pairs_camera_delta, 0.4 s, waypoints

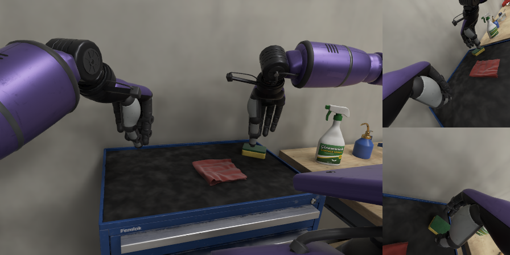R 255 32 1027, -6 94 32, 26 -30 92, 90, tips 26 23 218, 37 140 220, 7 140 219, -22 141 213, -48 145 191. L -159 38 784, 3 84 54, -30 52 -79, 0, tips 25 -73 217, 37 -92 220, 7 -91 219, -22 -92 213, -48 -95 191. Camera 431, 5 -95 -32

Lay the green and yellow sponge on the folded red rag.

R: position x=+2 y=+49 z=+20 rotation rx=-0.3 ry=+1.6 rz=+0.0 grip=-1 thumb thumb_x=+0 thumb_y=+0 thumb_z=+0 index index_x=+0 index_y=+0 index_z=+0 middle middle_x=+0 middle_y=+0 middle_z=+0 ring ring_x=+0 ring_y=+0 ring_z=+0 little little_x=+0 little_y=+0 little_z=+0 | L: position x=+0 y=+0 z=+0 thumb thumb_x=+2 thumb_y=-2 thumb_z=+0 index index_x=+1 index_y=+2 index_z=+0 middle middle_x=+0 middle_y=+0 middle_z=+0
